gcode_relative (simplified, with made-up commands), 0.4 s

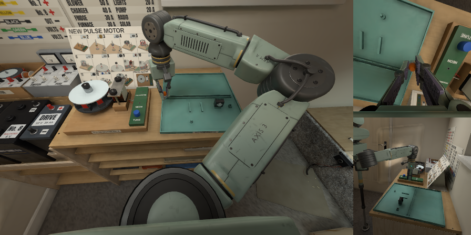R 657 24 102, 0 0 -100, -26 97 0, 15. Base. Head -3 52. Camera 231 -4 467, 62 -4 -78, -6 -100 0

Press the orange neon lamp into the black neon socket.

G91 G1 X0.9 Y86.3 Z-5.3 A0.0 B0.0 C0.0 S8.5
